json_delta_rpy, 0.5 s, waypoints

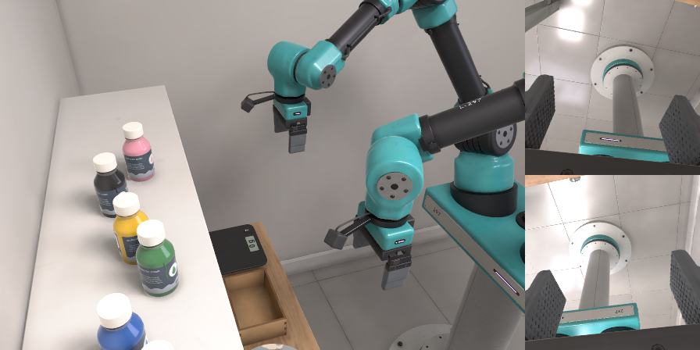R 605 -219 337, 0 0 -100, 0 -100 0, 94. L 592 198 314, 0 0 -100, 0 -100 0, 94. Camera 947 686 898, -24 -79 -57, -95 30 -2

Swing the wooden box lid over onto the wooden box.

{"right": {"position": {"x": 16.8, "y": 10.5, "z": -9.0}, "rotation": {"roll": -1.9, "pitch": -1.7, "yaw": 7.5}, "grip": 0.46}}
